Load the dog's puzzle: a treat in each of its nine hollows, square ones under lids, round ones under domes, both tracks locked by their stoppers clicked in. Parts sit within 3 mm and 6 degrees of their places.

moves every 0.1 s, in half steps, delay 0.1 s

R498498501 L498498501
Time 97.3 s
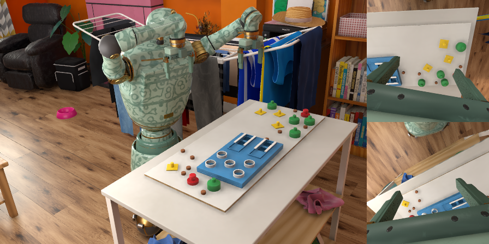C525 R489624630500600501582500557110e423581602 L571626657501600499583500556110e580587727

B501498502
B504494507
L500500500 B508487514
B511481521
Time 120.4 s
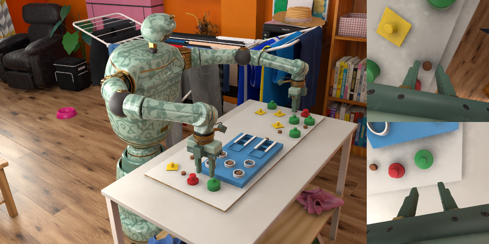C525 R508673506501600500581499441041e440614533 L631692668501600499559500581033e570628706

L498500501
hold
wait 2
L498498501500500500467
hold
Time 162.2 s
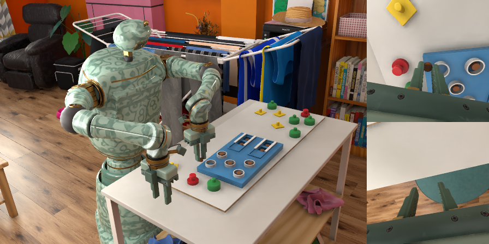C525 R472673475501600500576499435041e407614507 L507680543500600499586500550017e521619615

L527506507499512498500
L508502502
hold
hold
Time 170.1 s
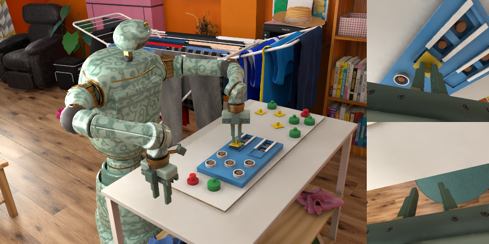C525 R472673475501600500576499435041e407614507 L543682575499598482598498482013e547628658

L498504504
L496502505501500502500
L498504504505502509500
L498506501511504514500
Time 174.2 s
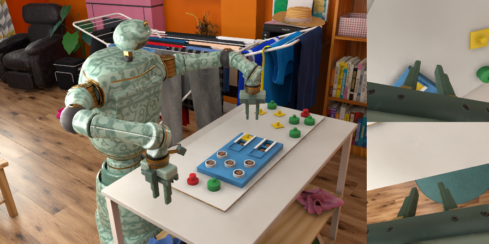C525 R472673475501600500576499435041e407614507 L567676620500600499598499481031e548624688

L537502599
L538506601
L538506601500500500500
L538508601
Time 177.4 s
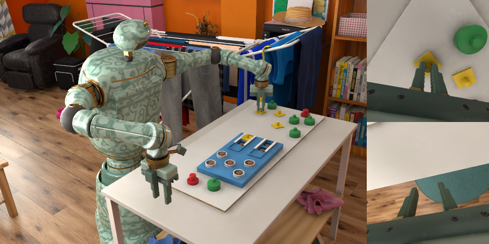C525 R472673475501600500576499435041e407614507 L587690670500600499598500481012e535628720

L483448468497496499500
L472450442497496502500
L463458419497496502500
L455472406497494502500e523488465
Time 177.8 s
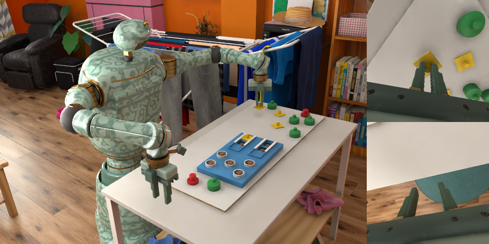C525 R472673475501600500576499435041e407614507 L583679661500600497599500484012e535627719

L453482402494494501500
L453484402494494501500
L453486402494496501500
L455488401494496501500
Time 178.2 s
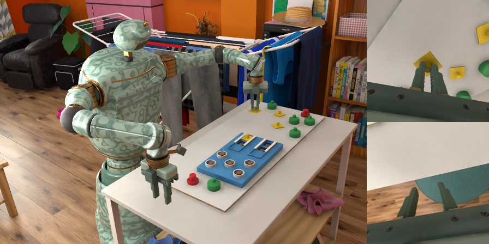C525 R472673475501600500576499435041e407614507 L573675641499600494599500488012e540625710

L455492401494494501500
L454494400494494501500
L452496401494494501500
L453496402494494501500
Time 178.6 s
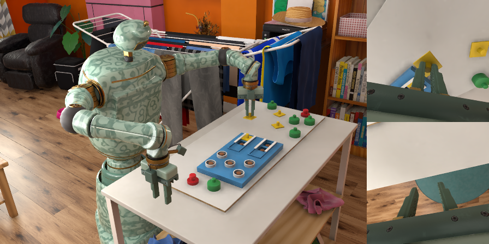C525 R472673475501600500576499435041e407614507 L564674620499599490600500492012e546624697

L453498402493496500500
L454502400493496500500
L455506401493494500500
L456512403495494499500
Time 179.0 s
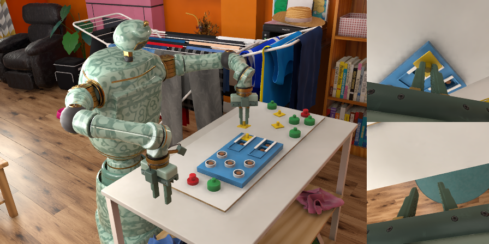C525 R472673475501600500576499435041e407614507 L554674599499599486600501496012e549624681

L454518404495494499500
L458520415494496501500
L468520431494496501500
L480514456
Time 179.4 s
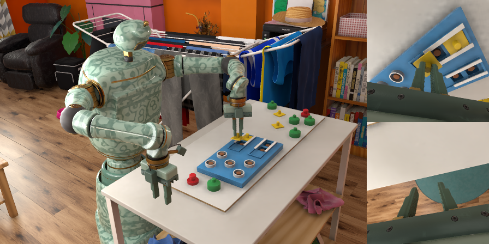C525 R472673474501600500576499435041e407614507 L544678580499599483600501500012e548625663

L490506480
hold
hold
hold
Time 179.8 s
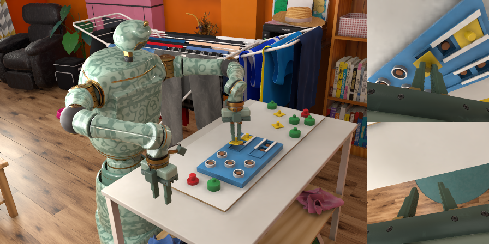C525 R472673475501600500576499435041e407614507 L543679576499598482600501501012e548627658

hold
L501500502
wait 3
L500508500
L502516499502498499500
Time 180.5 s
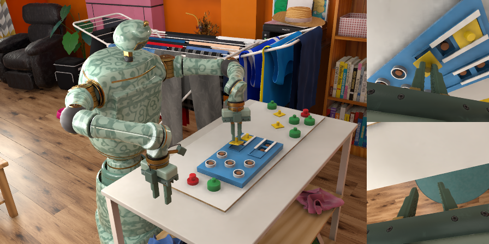C525 R472673475501600500576499435041e407614507 L543679576499598482600501500012e548627658

L500518500
L498510501
L497504502
L496502505501502502500
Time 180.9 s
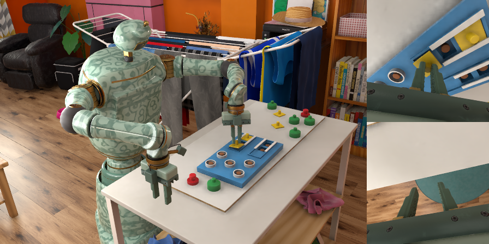C525 R472673474501600500576499435041e407614507 L543683575500598483600501501012e547628657

L498504504507502508500
L501506502510502513500
L500506500509502511500
L501504502506502506500
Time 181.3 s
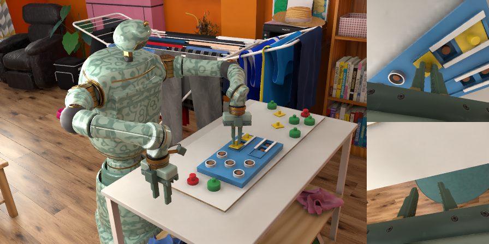C525 R472673474501600500576499435041e407614507 L543684576494599487600506500012e547629656

L505502504506500499500
L506502506509500495500
L504504507514500489500
L504504507518500484500
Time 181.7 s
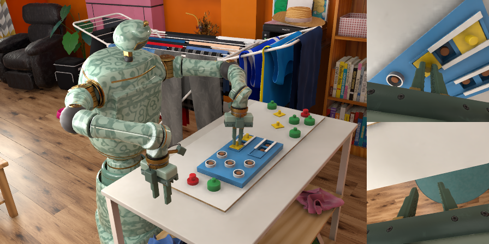C525 R472673475501600500576499435041e407614507 L544684576494599492600506500012e546628653

L508504514514500489500
L514502520
L513502518
hold
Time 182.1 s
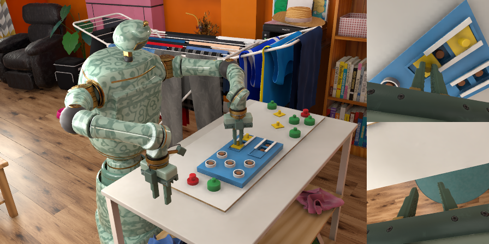C525 R472673474501600500576499435041e407614507 L545685579501600501600499500012e546626650

hold
hold
L508500514
L517500525500498500500
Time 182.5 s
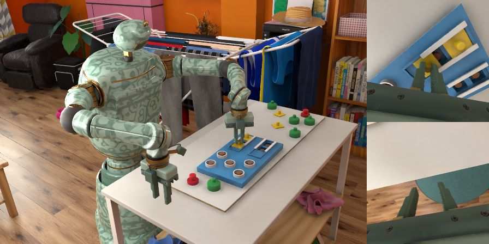C525 R472673475501600500576499435041e407614507 L546685580501600501600499500012e546626651

L519500524
L513500518
L507500512
hold
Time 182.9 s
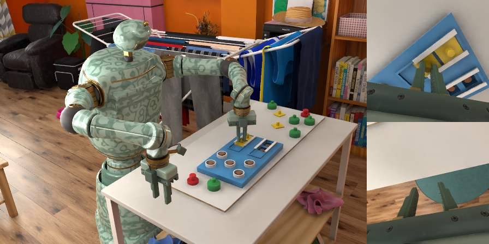C525 R472673475501600500576499435041e407614507 L550685584501600501600499501012e547626655

hold
hold
L500500500500500500518
hold
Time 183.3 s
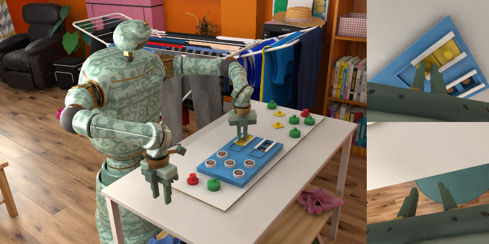C525 R472673475501600500576499435041e407614507 L550685584501600501600499501013e547626656

hold
hold
L498484501
L500464500
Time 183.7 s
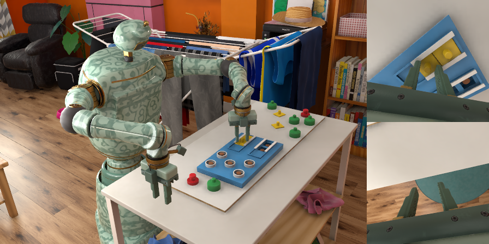C525 R472673475501600500576499435041e407614507 L550685584500600501600500501030e547626656

L512458516
L530472542
L550486568
L561490582
